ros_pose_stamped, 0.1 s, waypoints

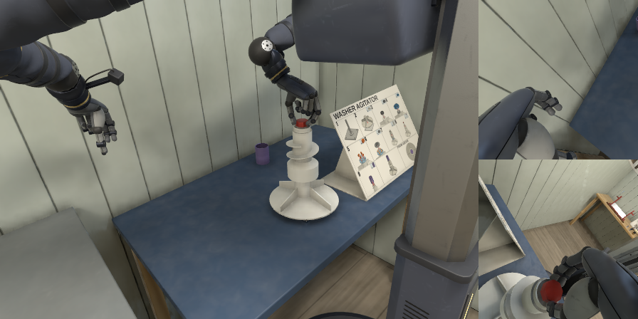R 305 -137 288, 0 0 -100, -89 -45 0, 26, tips 11 22 124, 24 63 125, 8 62 125, -10 41 62, -21 39 56. L 558 330 322, 0 0 -100, -87 50 0, 68, tips 15 -5 124, 24 -88 125, 6 -88 125, -10 -40 66, -22 -39 59. Base. Camera -216 512 587, 71 -55 -44, -65 -75 -11
right_pose: {position: {x: 0.3047, y: -0.1367, z: 0.2879}, orientation: {x: 0.851, y: -0.525, z: -0.001, w: 0.000}}
right_gripper: {position: 0.0258}
right_thumb: {thumb_x: 0.0112, thumb_y: 0.0218, thumb_z: 0.1237}
right_index: {index_x: 0.0237, index_y: 0.0631, index_z: 0.1252}
right_middle: {middle_x: 0.0076, middle_y: 0.0622, middle_z: 0.1251}
right_ring: {ring_x: -0.0100, ring_y: 0.0406, ring_z: 0.0619}
right_little: {little_x: -0.0207, little_y: 0.0395, little_z: 0.0559}
left_pose: {position: {x: 0.5579, y: 0.3302, z: 0.3221}, orientation: {x: 0.500, y: -0.866, z: 0.000, w: 0.002}}
left_gripper: {position: 0.0676}
left_thumb: {thumb_x: 0.0150, thumb_y: -0.0054, thumb_z: 0.1243}
left_index: {index_x: 0.0237, index_y: -0.0880, index_z: 0.1253}
left_middle: {middle_x: 0.0062, middle_y: -0.0881, middle_z: 0.1250}
left_ring: {ring_x: -0.0099, ring_y: -0.0400, ring_z: 0.0662}
left_little: {little_x: -0.0216, little_y: -0.0388, little_z: 0.0595}
base: {forward: 0.0000, left: 0.0000, turn_left: 0.000}

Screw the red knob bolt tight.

right_pose: {position: {x: 0.3055, y: -0.1385, z: 0.2876}, orientation: {x: 0.711, y: -0.703, z: 0.000, w: 0.000}}
right_gripper: {position: 0.0120}
right_thumb: {thumb_x: 0.0203, thumb_y: 0.0584, thumb_z: 0.1107}
right_index: {index_x: 0.0206, index_y: 0.0444, index_z: 0.1183}
right_middle: {middle_x: 0.0055, middle_y: 0.0439, middle_z: 0.1162}
right_ring: {ring_x: -0.0100, ring_y: 0.0406, ring_z: 0.0590}
right_little: {little_x: -0.0208, little_y: 0.0395, little_z: 0.0545}
left_pose: {position: {x: 0.5583, y: 0.3298, z: 0.3221}, orientation: {x: 0.498, y: -0.867, z: 0.000, w: 0.002}}
left_gripper: {position: 0.0686}
left_thumb: {thumb_x: 0.0151, thumb_y: -0.0055, thumb_z: 0.1243}
left_index: {index_x: 0.0241, index_y: -0.0882, index_z: 0.1253}
left_middle: {middle_x: 0.0057, middle_y: -0.0885, middle_z: 0.1254}
left_ring: {ring_x: -0.0100, ring_y: -0.0402, ring_z: 0.0654}
left_little: {little_x: -0.0213, little_y: -0.0388, little_z: 0.0596}
base: {forward: 0.0002, left: -0.0001, turn_left: 0.000}
